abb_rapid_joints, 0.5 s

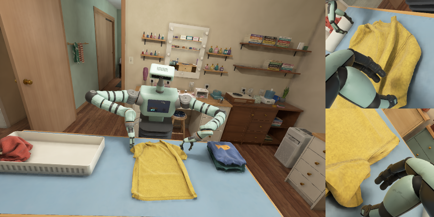R joints 90 82 -83 142 69 -78 106, 444 -186 864, 0 0 -100, 98 17 0, 40, tips 13 13 105, 18 66 105, 3 65 105. L joints 73 74 -59 105 141 -77 -39, 476 192 864, 0 0 -100, 17 98 0, 34, tips 13 -16 104, 18 -63 106, 3 -63 105. Torso joints 160. Base. Camera 1271 -110 1514, -91 12 -41, 8 99 11
T_ROB_R: MoveAbsJ [89.5,81.8,-82.7,141.9,69.3,-78.5,105.6], vmax, fine, tool0;
T_ROB_R: g_MoveTo 40.3;
T_ROB_R: Set_thumb [13.0,12.8,104.7];
T_ROB_R: Set_index [17.6,66.0,105.3];
T_ROB_R: Set_middle [3.1,65.4,105.4];
T_ROB_L: MoveAbsJ [72.9,73.7,-59.1,104.7,140.7,-77.3,-39.2], vmax, fine, tool0;
T_ROB_L: g_MoveTo 33.9;
T_ROB_L: Set_thumb [12.5,-16.1,104.4];
T_ROB_L: Set_index [17.7,-62.6,105.5];
T_ROB_L: Set_middle [3.3,-62.6,105.0];
Set_torso [160.1];
Set_base [0.0,0.0,0.0];

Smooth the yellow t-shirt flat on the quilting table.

T_ROB_R: MoveAbsJ [82.5,78.5,-85.6,139.5,58.5,-76.4,107.7], vmax, fine, tool0;
T_ROB_R: g_MoveTo 40.1;
T_ROB_R: Set_thumb [13.0,12.9,104.7];
T_ROB_R: Set_index [17.7,66.7,105.3];
T_ROB_R: Set_middle [3.1,65.3,105.4];
T_ROB_L: MoveAbsJ [68.0,70.5,-59.9,102.1,135.8,-73.9,-43.5], vmax, fine, tool0;
T_ROB_L: g_MoveTo 33.7;
T_ROB_L: Set_thumb [12.6,-15.6,104.4];
T_ROB_L: Set_index [17.7,-62.8,105.5];
T_ROB_L: Set_middle [3.3,-62.5,105.0];
Set_torso [163.6];
Set_base [-0.1,0.0,0.0];
